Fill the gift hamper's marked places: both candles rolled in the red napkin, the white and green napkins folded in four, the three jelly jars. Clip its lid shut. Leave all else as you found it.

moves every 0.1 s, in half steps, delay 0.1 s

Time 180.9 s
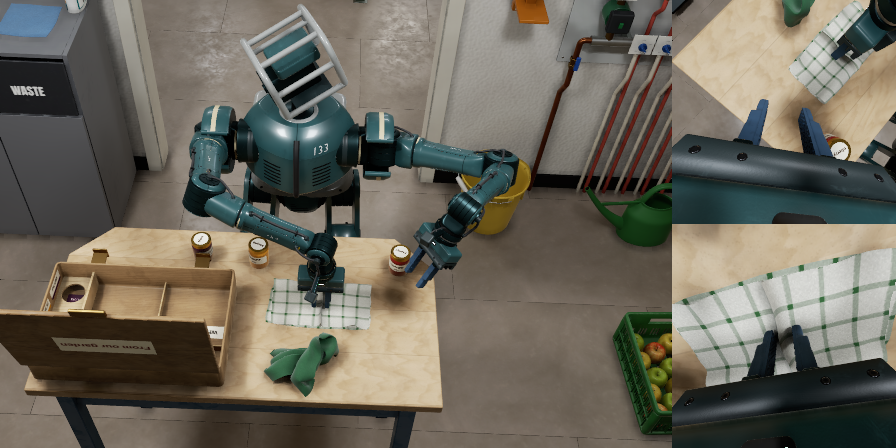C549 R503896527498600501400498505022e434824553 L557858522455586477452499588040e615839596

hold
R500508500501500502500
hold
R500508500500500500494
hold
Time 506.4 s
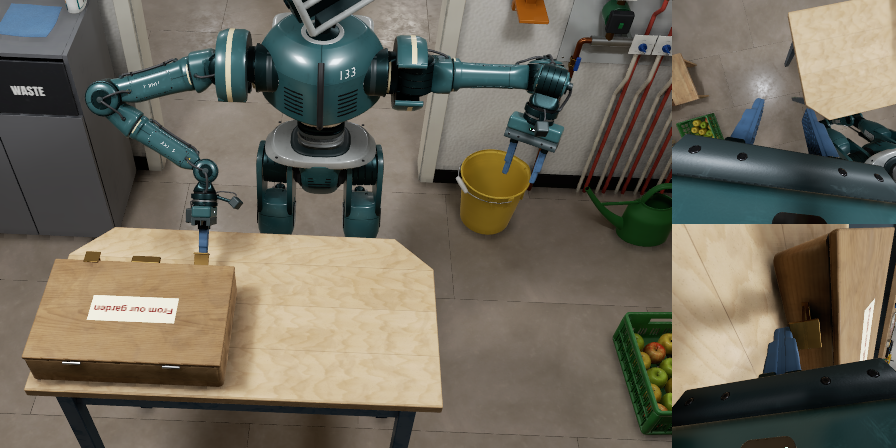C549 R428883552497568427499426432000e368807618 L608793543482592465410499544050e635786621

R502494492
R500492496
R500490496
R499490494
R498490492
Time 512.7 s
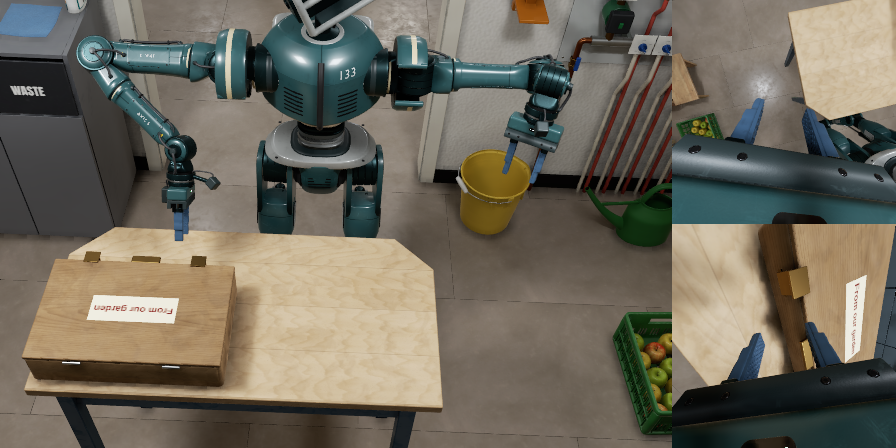C549 R416864554498583444498444417058e365785629 L608793543482592465410499544050e635786621

R470476503522500499500e502488517
R468474503521500500508
R464470508520500499500
R459466513520500499513
R462464513518500500500
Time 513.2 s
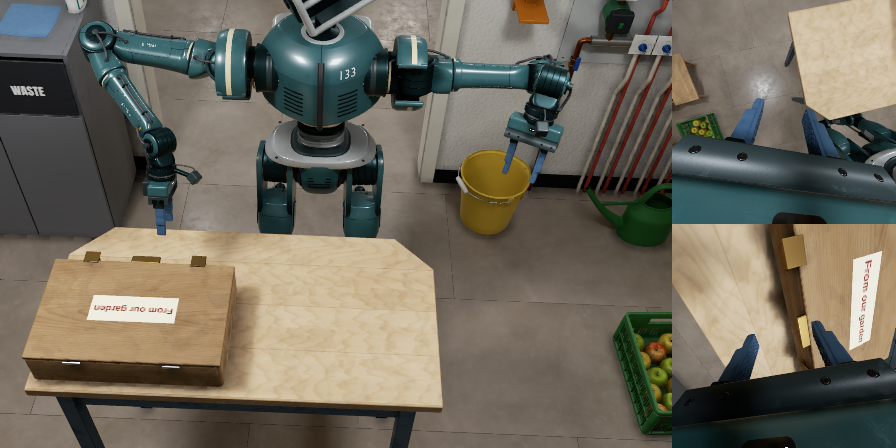C549 R405855556498593463498463407077e366778635 L608793543482592465410499544050e635786621

R463466515518500500509
R463466515520500499500
R463466515520500499509
R460464514518500500500
R461464512516500500500
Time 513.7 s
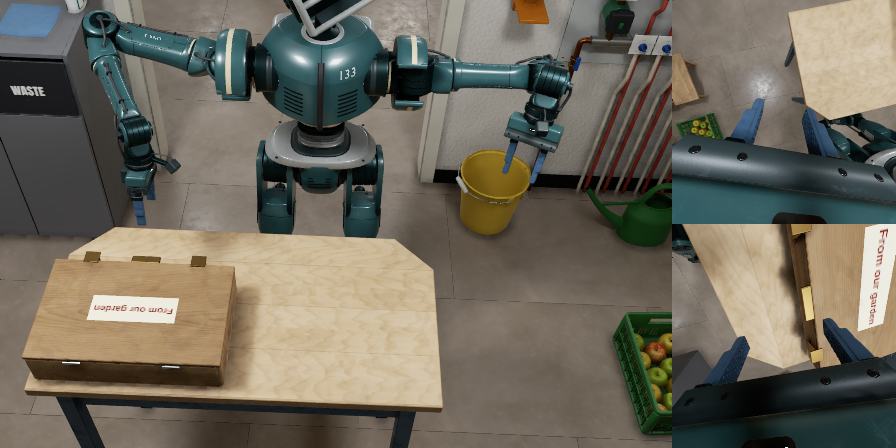C549 R395846561499598479498479402095e367774639 L608793543482592465410499544050e635786621

R476476506512500501500
hold
hold
hold
hold
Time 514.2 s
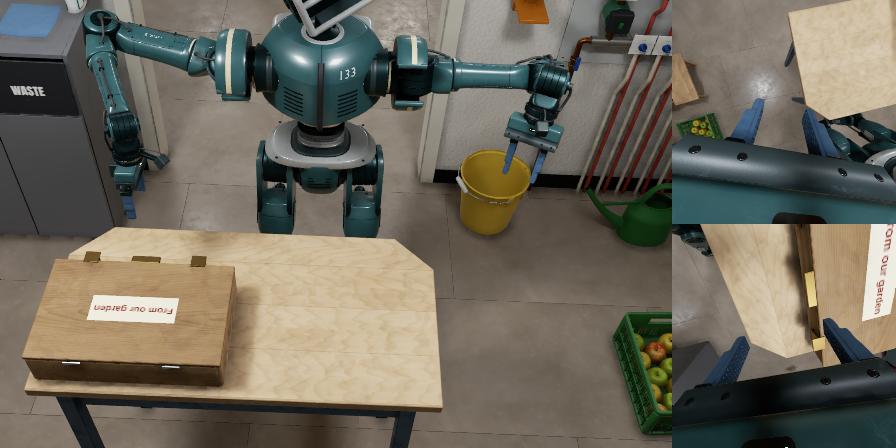C549 R392843562499599484498484401095e367774639 L608793543482592465410499544050e635786621

hold
hold
hold
hold
hold
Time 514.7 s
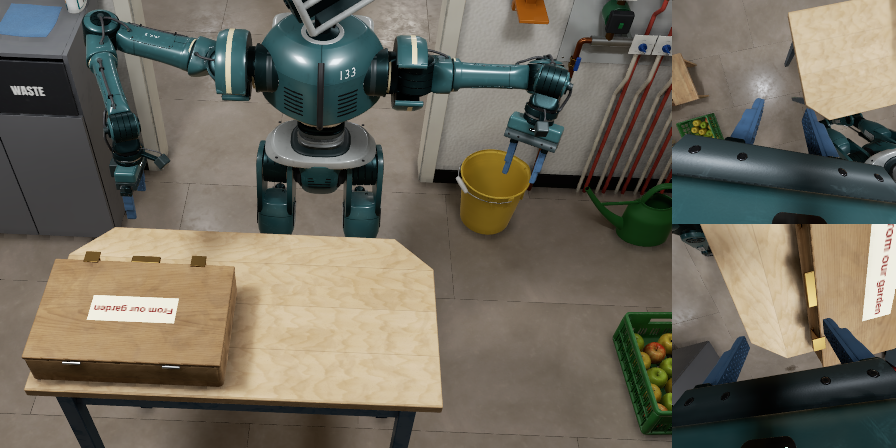C549 R392843562499599484498484401095e367774639 L608793543482592465410499544050e635786621

done
